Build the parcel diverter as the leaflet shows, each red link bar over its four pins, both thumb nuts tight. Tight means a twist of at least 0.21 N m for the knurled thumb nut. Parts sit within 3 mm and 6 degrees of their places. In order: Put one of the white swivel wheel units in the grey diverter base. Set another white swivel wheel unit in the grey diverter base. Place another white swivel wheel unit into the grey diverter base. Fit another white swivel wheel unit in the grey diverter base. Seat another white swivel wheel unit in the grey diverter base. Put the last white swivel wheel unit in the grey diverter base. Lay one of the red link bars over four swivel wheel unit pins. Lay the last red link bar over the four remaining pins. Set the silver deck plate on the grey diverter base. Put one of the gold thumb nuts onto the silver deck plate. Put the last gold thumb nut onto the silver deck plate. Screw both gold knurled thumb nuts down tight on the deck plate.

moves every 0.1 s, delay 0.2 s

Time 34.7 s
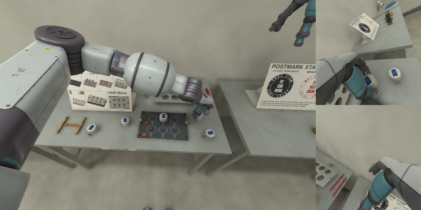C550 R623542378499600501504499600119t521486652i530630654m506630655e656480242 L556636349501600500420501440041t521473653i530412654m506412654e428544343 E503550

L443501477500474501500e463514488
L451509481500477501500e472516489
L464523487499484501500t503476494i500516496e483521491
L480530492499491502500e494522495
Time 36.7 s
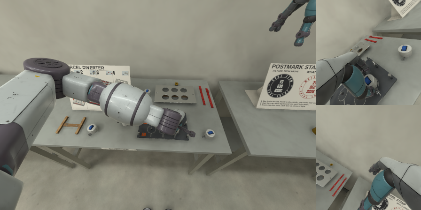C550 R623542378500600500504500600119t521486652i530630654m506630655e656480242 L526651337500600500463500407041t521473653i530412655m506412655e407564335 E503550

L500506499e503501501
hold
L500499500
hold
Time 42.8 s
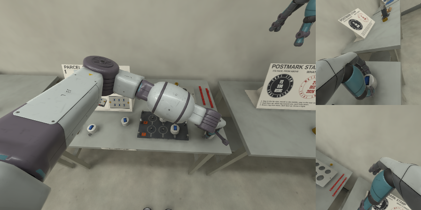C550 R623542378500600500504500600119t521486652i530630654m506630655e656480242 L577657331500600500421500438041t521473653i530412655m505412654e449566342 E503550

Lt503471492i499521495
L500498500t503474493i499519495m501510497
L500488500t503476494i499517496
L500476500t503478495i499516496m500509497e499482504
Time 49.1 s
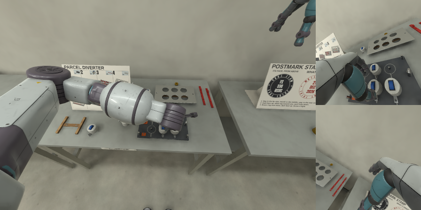C550 R623542378500600501504500600119t521486652i530630654m506630655e656480242 L508640341500600500535500407064t521484654i530400655m505400655e406568334 E503550

L479498558500505499500e474484491
L479500557500505499500e477487491
L478500557501505500500e480489492
L478500556501504500500e484491493
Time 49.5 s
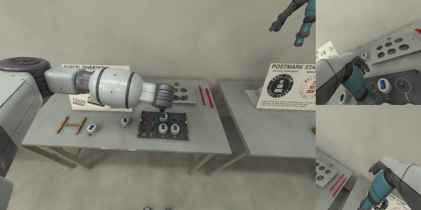C550 R623542378500600501504500600119t521486652i530630654m506630655e656480242 L500637362500600499530499404067t521485654i530398655m505398655e396560331 E503550

L479500557501504499500e487492494
L479500557501505499500e490493495
L478501557501505499500e493495497
L478501557501505499500e497497499
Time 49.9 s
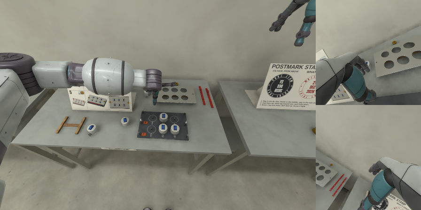C550 R623542378500600501504499600119t521486652i530630654m506630655e656480242 L491636385499600499523499403067t521486654i530398655m505398655e389555328 E503550

L479502555501504499500e500498500
L483507547501504500500e503502501
L487514535501503500500e505507502
L493520518e504510501
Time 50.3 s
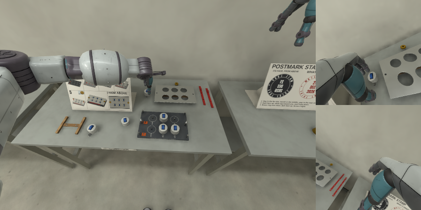C550 R623542378500600501504500600119t521486652i530630654m506630655e656480242 L483637408500600499517499401067t521486654i530398655m505398655e388553328 E503550

L497518507e502509500
L500512501
hold
hold
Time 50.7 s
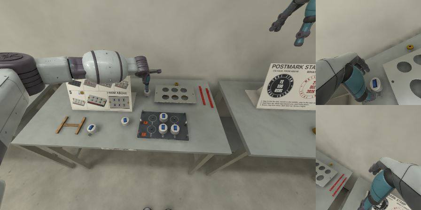C550 R623542378500600501504499600119t521486652i530630654m506630655e656480242 L479642417500600499514499401067t521486654i530398655m505397655e390556328 E503550

hold
L501509501i500501500m500501500
L502518503t500498500m500502500
L503523503i500500499m500501500
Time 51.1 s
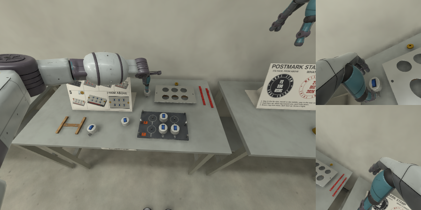C550 R623542378500600501504499600119t521486652i530630654m506630655e656480242 L479644417500600500514500401067t521486654i530398655m505397655e390557329 E503550

L502522503t500493499i500503499m500502499
L501519501t500499500i500501500e505508501
L500516500t500498500i500503501m500502500e503505500
L500509500t500502500i500501500m500501500
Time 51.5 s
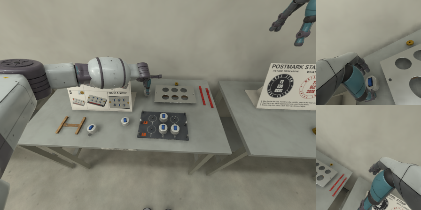C550 R623542378500600500504500600119t521486652i530630654m506630655e656480242 L480652418500600499514499401063t521483653i530399654m505399655e393562329 E503550

hold
L500500500
Lt500499500i500502500m500502500
Lt500495500i500505500m500505500
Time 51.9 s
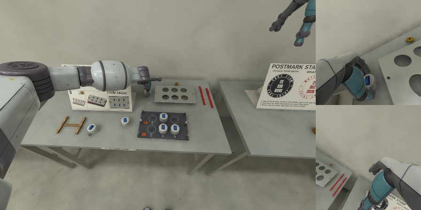C550 R623542378500600500504500600119t521486652i530630654m506630655e656480242 L480656418500600500514500401061t521483653i530401654m505401654e394563329 E503550

Lt500491500i500509500m500508500
Lt500489500i500510500m500510500
Lt500498500i500501500m500501500
Lt501488498i500507499m500503499
Lt502474493i499516496m501507497
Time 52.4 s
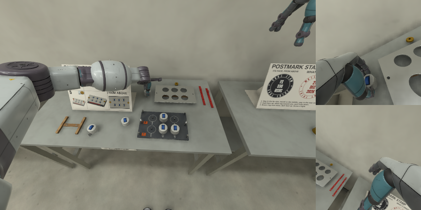C550 R623542378500600500504500600119t521486652i530630654m506630655e656480242 L480656418500600500514500401045t521475653i530409655m506410654e394563329 E503550

Lt503467490i499522494m501511497
Lt503469491i499522494
Lt503468491i500525494m500513497
hold
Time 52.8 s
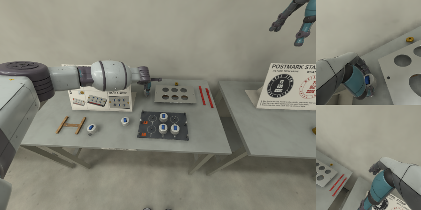C550 R623542378500600500504500600119t521486652i530630654m506630655e656480242 L480656418500600500514500401041t522471652i530410654m506410654e394563329 E503550

Li499524494
Lt502469491i499521494m501510497
L500498500t502473492i499519495m501509497
L500488500t502474494i499518496m501508498
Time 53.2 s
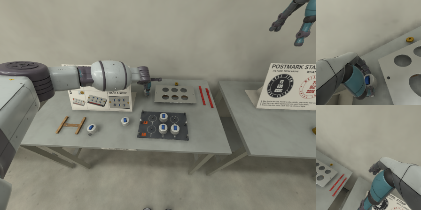C550 R623542378500600500504500600119t521486652i530630654m506630655e656480242 L480656418500600500514500401040t522472653i530411655m505411654e394563329 E503550

L500476499t501475494i499517496
L501460495501500500500t501476494e490479499
L502454487e488475498
L506462469500499500500t502477494i500516496e486481495
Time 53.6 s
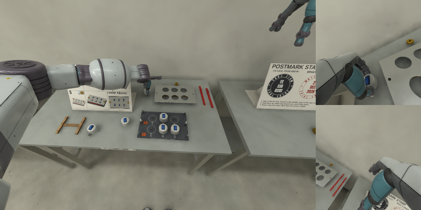C550 R623542378500600500504500600119t521486652i530630654m506630655e656480242 L480652418500600500514500401041t522472653i530411655m506411654e393561329 E503550

L510479451e485491492
L512494439499498500500t502476494i500517496e487499493
L512498438t502475494i499518496e490502494
L513501437499498501500e494504496
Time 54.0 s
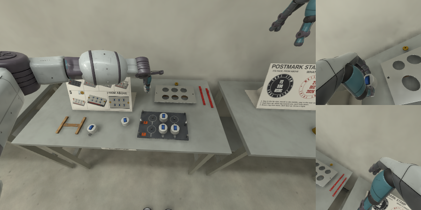C550 R623543378499600500504500600119t521486652i530630654m506630655e656480242 L482637407500600501515501401041t522473653i530411655m506411654e387554327 E503550

L513500437499498501500e497504497
L513501436499498500500e500506499
L512504438499498500500e503509500
L510516451e506515502
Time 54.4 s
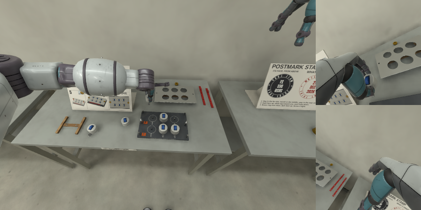C550 R623542378500600500504500600119t521486652i530630654m506630655e656480242 L488636381500600502518501402041t522473653i530411655m506411654e383555324 E503550

L507526467498499501500e508518501
L503531483e507518501
L502523495e505512500
L501514499
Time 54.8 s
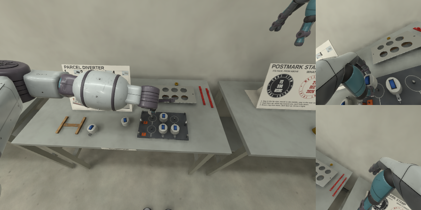C550 R623542378500600500504500600119t521486652i530630654m506630655e656480242 L492642361500600501520501402041t522473653i530411655m506411654e385561325 E503550

L500504500500500500500
hold
hold
L500501499
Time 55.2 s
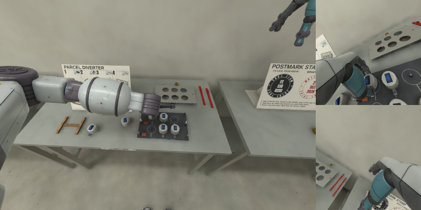C550 R623542378500600500504500600119t521486652i530630654m506630655e656480242 L492648360500600500520500402041t522473653i530411655m506411654e386564324 E503550

L500502499500501500500
L501503498
L501504498
L501505499
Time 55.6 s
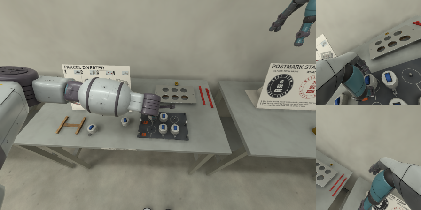C550 R623542378500600500504500600119t521486652i530630654m506630655e656480242 L492649359500600500520500402041t522473653i530411655m506411654e386565324 E503550

L500506500
L500506500
L500506500
L500506499
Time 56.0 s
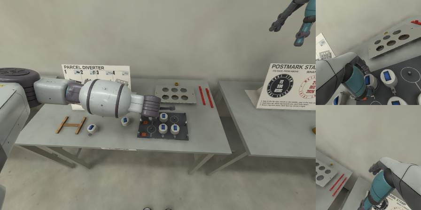C550 R623542378500600500504500600119t521486652i530630654m506630655e656480242 L492651359500600500520500402041t522472653i530411655m506411654e386566324 E503550

L500505499
L500505499
hold
L500500500
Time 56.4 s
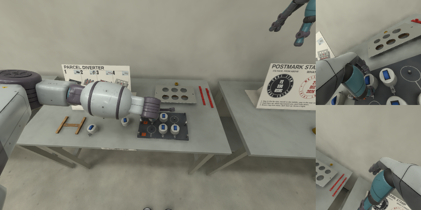C550 R623542378500600500504500600119t521486652i530630654m506630655e656480242 L492653359500600500520500402041t522472653i530411655m506411654e386567324 E503550

hold
hold
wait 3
Lt501479495i499515496m500507498
L499500499t500491498i500506499m500503499
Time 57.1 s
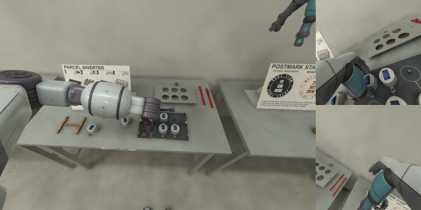C550 R623542378500600500504500600119t521486652i530630654m506630655e656480242 L492653359500600500520500402041t522473653i530410655m506411654e387568324 E503550

Lt500501500i501500500m501500500
Li500499500m500499500
Lt500501500
Li499500500m500499500
Lt500502500i500499500m500498500
Lt500506500i500495500m500494500
Li500494500
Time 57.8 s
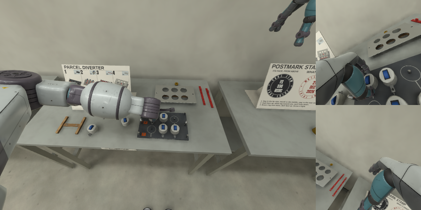C550 R623542378500600500504500600119t521486652i530630654m506630655e656480242 L492653359500600500520500402045t522474653i530408655m506409655e386568324 E503550

Li499496500m500497500
L501499500i499500500
L501490500i500501500
L500478500t500501500m500499500
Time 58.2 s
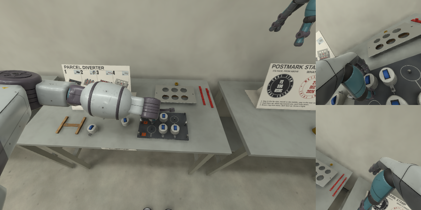C550 R623542378500600500504500600119t521486652i530630654m506630655e656480242 L492653359500600500520500402056t522480653i530403655m506403655e386568324 E503550

L493462501500502500500t500504500i500496500m500496500e487477497
L485453501500505500500t500506500i500494500m500494500e476468491
L467458501499511500500i500495500e456466475
L449473498499517500500m500498500e438470456
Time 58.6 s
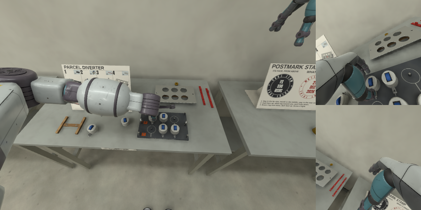C550 R623543378500600500504500600119t521486652i530630654m506630655e656480242 L491645359500600500519500402059t522481653i530403655m506402655e384564323 E503550

L437488494499521500500e429477439
L434495489500522499500e430481428
L435501485500522499500e437485422
L436504482499522499500e445488419
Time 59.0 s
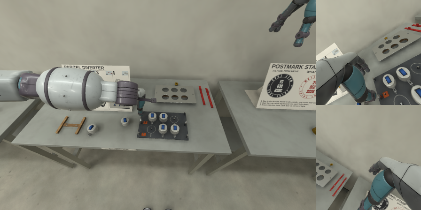C550 R623543378499600500504500600119t521486652i530630654m506630655e656480242 L473632358499600500497500400068t522486653i530398655m506398655e362551308 E503550

L437504482499522499500e454489418
L436505482500522499500e462491418
L439505483500521499500e472492426
L444504484500519499500
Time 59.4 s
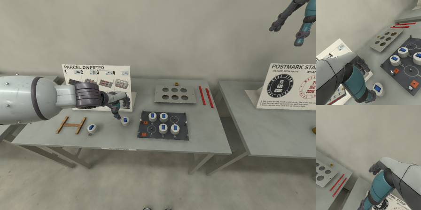C550 R623542378499600501504499600119t521486652i530630654m506630655e656480242 L447633351500600500466500406068t522486653i530398655m506398655e340546276 E503550

L448504486499517499500
L450505487499517500500
L452504488499516500500
L454507487500516500500
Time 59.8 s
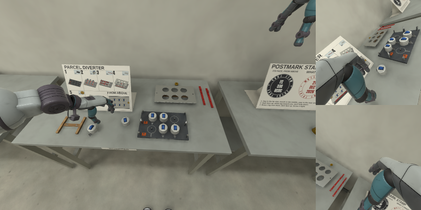C550 R623542378499600501504499600119t521486652i530630654m506630655e656480242 L424635344500600500441501419068t522486653i530398655m506398655e331544249 E503550

L455513487499516500500
L466519490499512500500
L483522496
L495518499
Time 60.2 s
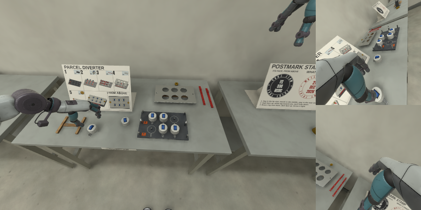C550 R623543378499600501504499600119t521486652i530630654m506630655e656480242 L405637339500600501424501435068t522486653i530398655m506398655e328543234 E503550

L500509501
hold
hold
hold
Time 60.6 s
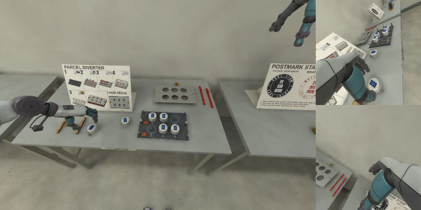C550 R623543378500600500504500600119t521486652i530630654m506630655e656480242 L401644337500600500421500439068t522486653i530398655m506398655e329544234 E503550

hold
L500509501t500499500i500501500m500501500
L501518502t500497500m500502500
L501524502m500501500
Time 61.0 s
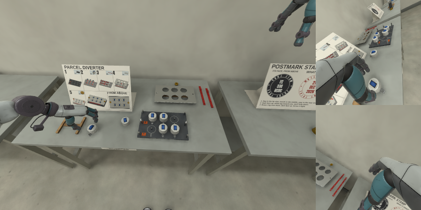C550 R623542378500600501504499600119t521486652i530630654m506630655e656480242 L401644338500600500421500439068t522486653i530398655m506398655e329544234 E503550

L501523501t500492500i500504500m500502500
L501520500t499500500i500500499m500501500
L500516500t500495500i500504500m500503500
L500509500t500503500i500501500m500501500
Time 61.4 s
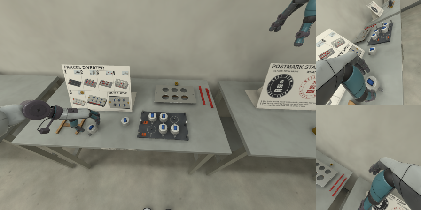C550 R623543378500600500504500600119t521486652i530630654m506630655e656480242 L401652338500600500421500439062t522482653i530400655m506399655e329545239 E503550

Li500501500
Li500499500
Lt500498500i500502500m500502500
Lt500494500i500506500m500506500
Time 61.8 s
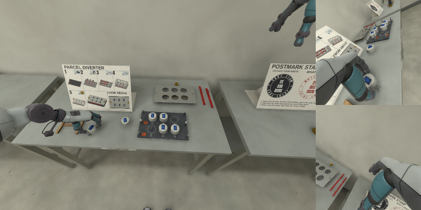C550 R623542378500600500504500600119t521486652i530630654m506630655e656480242 L401657338500600500421500439060t522482653i530402655m506401655e329545241 E503550

Lt500491500i500509500m500509500
Lt500490500i500510500m500510500
Lt500492500i500505500m500505500
Lt500502500i500501500m500501500
